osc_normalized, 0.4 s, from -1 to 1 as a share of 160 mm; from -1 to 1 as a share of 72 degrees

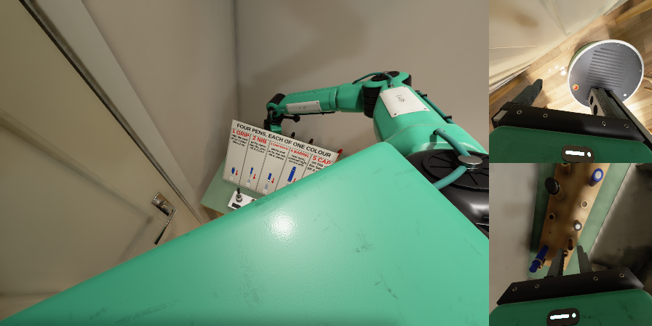R 592 -408 889, 0 0 -100, -93 36 0, 26. L 130 289 706, 0 0 -100, 0 -100 0, 110. Base. Head -26 60. Camera 113 -30 1676, 45 -22 -87, -43 -90 0

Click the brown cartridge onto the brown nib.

[0.001, -0.002, -0.022, 0.000, 0.000, 0.000, 0.54, 0.000, 0.000, 0.000, 0.000, 0.000, 0.000, -1.00, 0.000, 0.000, 0.000, 0.000, 0.000]
